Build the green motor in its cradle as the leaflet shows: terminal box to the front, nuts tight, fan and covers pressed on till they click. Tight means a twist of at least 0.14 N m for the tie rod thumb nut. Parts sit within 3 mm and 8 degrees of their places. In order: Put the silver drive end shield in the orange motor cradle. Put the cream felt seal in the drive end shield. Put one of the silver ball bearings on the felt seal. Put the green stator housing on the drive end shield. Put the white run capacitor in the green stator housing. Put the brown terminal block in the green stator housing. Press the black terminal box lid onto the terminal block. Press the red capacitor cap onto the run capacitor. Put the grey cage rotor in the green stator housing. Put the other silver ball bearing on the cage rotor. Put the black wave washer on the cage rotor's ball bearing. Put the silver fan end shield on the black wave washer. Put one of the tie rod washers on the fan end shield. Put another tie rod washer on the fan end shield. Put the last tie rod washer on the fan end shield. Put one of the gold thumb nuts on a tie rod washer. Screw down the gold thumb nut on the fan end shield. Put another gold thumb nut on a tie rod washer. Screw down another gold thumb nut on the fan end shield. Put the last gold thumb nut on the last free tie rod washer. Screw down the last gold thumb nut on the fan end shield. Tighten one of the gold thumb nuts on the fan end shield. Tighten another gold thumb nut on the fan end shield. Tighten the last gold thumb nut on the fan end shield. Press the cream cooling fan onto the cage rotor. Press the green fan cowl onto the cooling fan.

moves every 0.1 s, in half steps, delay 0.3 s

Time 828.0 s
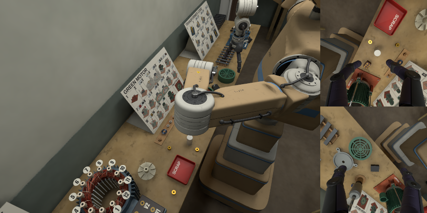C550 R590673473501600501527501404126t500425646i500574647e605573514 L523675367499600500400499496060t500539646i500462647e514589319

hold
L504498500
hold
hold
hold
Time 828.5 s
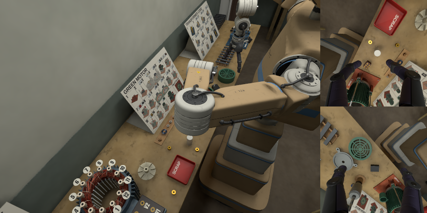C550 R590673473501600501527501404126t500425646i500574647e605573514 L523675367499600500400499496060t500539646i500462647e514589319

L500508502e498500506
L496522502e498498510
L492540504e496500516
L490550504e494512516
L490554506e494526518
L492554506e494532516
Re502502504 L494554504e496542510
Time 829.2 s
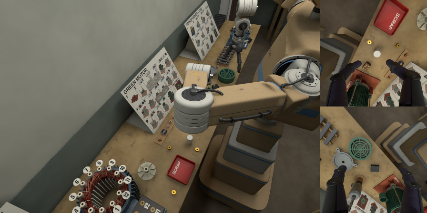C550 R590673473501600501527501404126t500425646i500574647e605573514 L522682367500600499400500496060t500539646i500462647e513590322

L496550502e498542506
L500550500
L500544500
L500532500
L502524500
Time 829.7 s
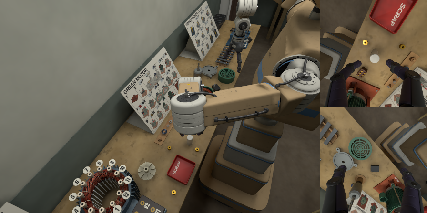C550 R590673473501600501527501404126t500425646i500574647e605573514 L520695369500600499400500496060t500539646i500462647e512598325

L502510502
hold
L502496500500502500500
hold
hold
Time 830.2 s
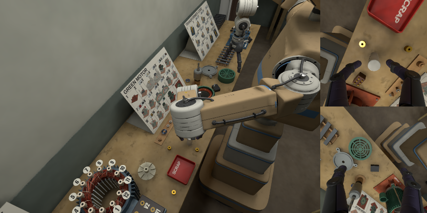C550 R590673473501600501527501404126t500425646i500574647e605573514 L519704369500600500400500496060t500539646i500462647e512604326

hold
hold
L500498500
L498498500
hold
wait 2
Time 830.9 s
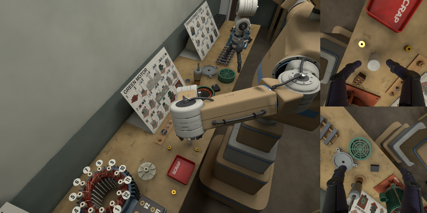C550 R590673473501600501527501404126t500425646i500574647e605573514 L519704369500600500400500497060t500539646i500462647e512604326

L502502500
L502506500
hold
L504500500
hold
hold
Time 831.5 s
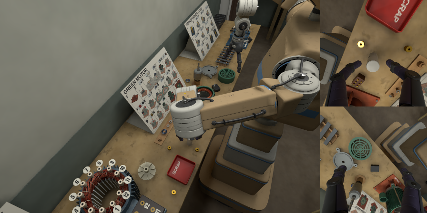C550 R590673473501600501527501404126t500425646i500574647e605573514 L519705369500600500400500497060t500539646i500462647e512604326

Lt500495500i500505500
hold
Lt500495500i500505500
Lt500495500i500505500
Lt500495500i500506500
Lt500495500i500506500
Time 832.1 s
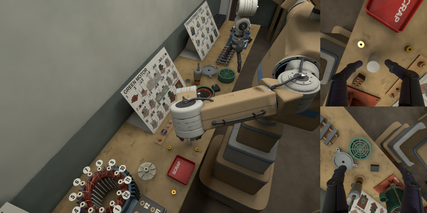C550 R590673473501600501527501404126t500425646i500574647e605573514 L519705369500600500400500497051t500534646i500466647e512604326

Lt500495500i500506500
Lt500495500i500506500
Lt500495500i500506500
Lt500495500i500506500
Lt500495500i500506500
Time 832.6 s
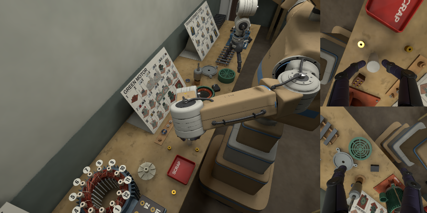C550 R590673473501600501527501404126t500425646i500574647e605573514 L519705369500600500400500497035t500526646i500475647e512604326

Lt500497500i500503500
Lt500495498i500508497
Lt500490496i500515494
Lt500487495i500521492
Lt500487495
Lt500487495i500520492
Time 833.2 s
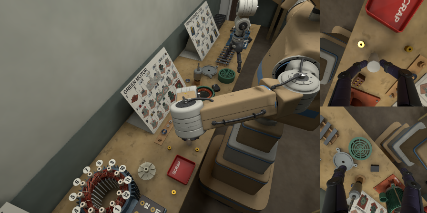C550 R590673473501600501527501404126t500425646i500574647e605573514 L519705369500600500400500497026t500522646i500479647e512604326

hold
hold
L502482500
L500464500
L500442504
L504426510
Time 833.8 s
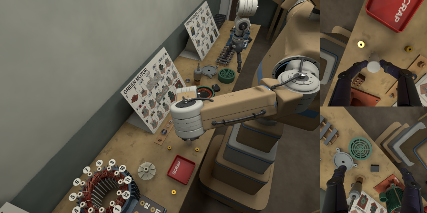C550 R590673473501600501527501404126t500425646i500574647e605573514 L519705369500600500400500497024t500521646i500480647e512604326

L508424520
L510428532e496452528
L512432542e496442544
L512434546e500440548
L512434548e502454544
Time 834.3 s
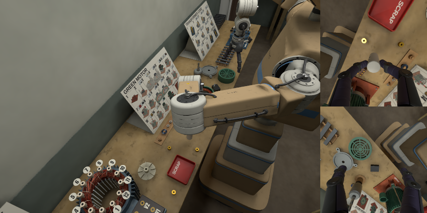C550 R590673473501600501527501404126t500425646i500574647e605573514 L519689372499600500400499497024t500521646i500480647e512593327

L512432546500500500500e504464538
L510432546
L512436548
L512438550
L514442552
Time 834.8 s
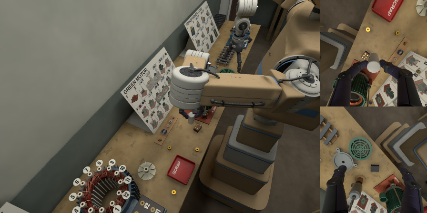C550 R590673473501600501527501404126t500425646i500574647e605573514 L521674382499600500400499497024t500521646i500480647e512583335

L516454554
L520466558
L526480564
L532492570
L532500572
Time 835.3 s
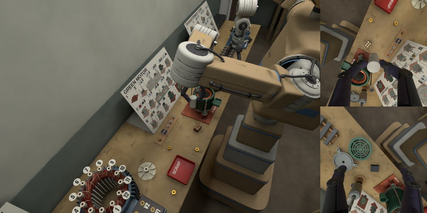C550 R590673473501600501527501404126t500425646i500574647e605573514 L524659396499600500400499497024t500521646i500480647e515574347

L532500574
L528498574
L526496572e536496570
L528496574
L528498574
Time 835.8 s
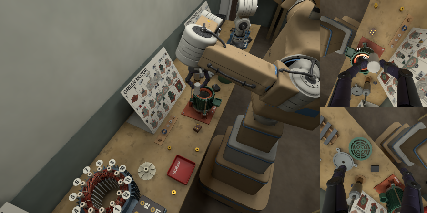C550 R590673473501600501527501404126t500425646i500574647e605573514 L532657416499600499400499497024t500521646i500480647e522573369

L528502570
L524506568
L522520554
L520538540
L514556526
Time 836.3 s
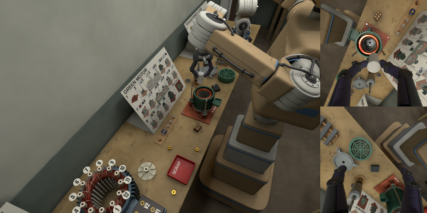C550 R590673474501600501527501404126t500425646i500574647e605573514 L539658436500600499400500497024t500521646i500480647e534574387

L508546512
hold
hold
hold
hold
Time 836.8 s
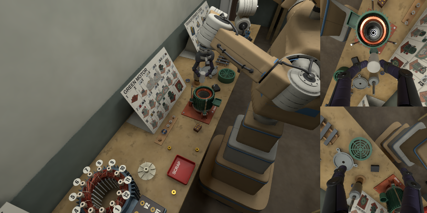C550 R590673474501600501527501404126t500425646i500574647e605573514 L543668444500600499400500497024t500521646i500480647e539581394

hold
L500498494
hold
hold
hold
R502502496e502520508 L500502494e498516502
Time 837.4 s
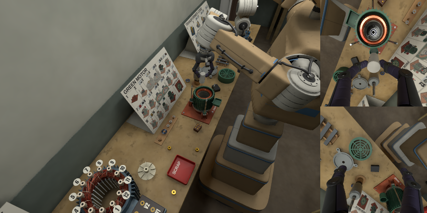C550 R590673474501600501527501404126t500425646i500574647e605573514 L543668444499600500400499497024t500521646i500480647e538581393

R502516496e502560520 L500516494e494538500
R502532498e502594526 L500534494e494560502
R500544498e500608522 L500542496e496568504
R500544498e500604516 L500542496e496566504
R502536496e500592512 L502536496e498556502
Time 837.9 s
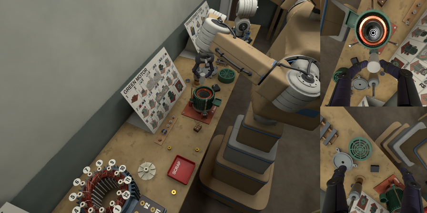C550 R590676473501600501527500404126t500425646i500574647e605583517 L543671444499600500400499497024t500521646i500480647e537588393

R502518496e502558506 L502518496e500532502
hold
hold
hold
hold
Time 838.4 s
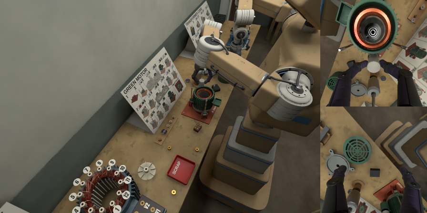C550 R590685473501600500527500404126t500425646i500574647e605601520 L542680444499600500400499497024t500521646i500480647e536599393

L504502498
L506502500
hold
L502498498e504496504
Le504492502
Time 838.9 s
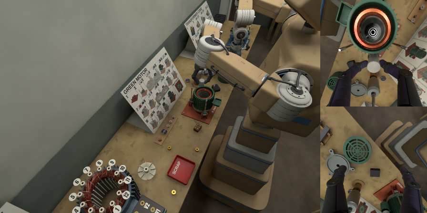C550 R590684473501600501527501404126t500425646i500574647e605601520 L542680444499600500400499497024t500521646i500480647e536599394

hold
hold
hold
L502500496
L500502496e502496502
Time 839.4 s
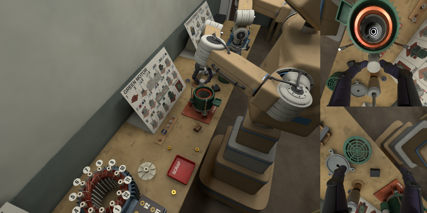C550 R590685473501600501527501404126t500425646i500574647e605601519 L543681444499600500400499497024t500521646i500480647e537598394

L500504498e506492504
L502504498e506494504
L502508496e502500502
L502506496e502498502
L502508496e502500502
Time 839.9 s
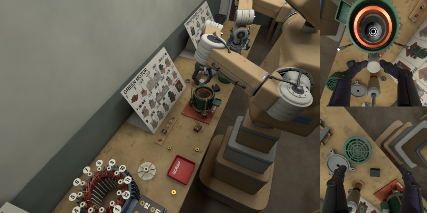C550 R590685473501600501527501404126t500425646i500574647e605601519 L543681444499600500400499497024t500521646i500480647e537597394

L502510496e504500502
L500508496e504500502
L500506496
L500506496
L500508496
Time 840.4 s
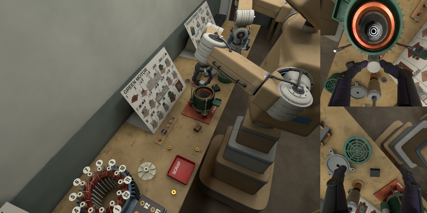C550 R590685473501600501527501404126t500425646i500574647e605601519 L543684444499600500400499497024t500521646i500480647e538597394

L500506498
L500502498
hold
hold
Lt500493498i500510497
